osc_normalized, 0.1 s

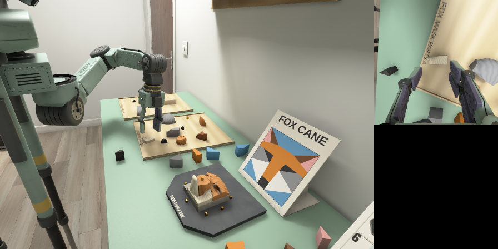R 503 -93 927, -14 -1 -99, 98 11 -14, 55. Base. Camera 216 -781 1311, 50 74 -45, 83 -55 2

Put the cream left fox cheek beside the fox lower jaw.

[0.001, -0.001, -0.006, 0.000, 0.000, 0.000, 0.09, 0.000, 0.000, 0.000]
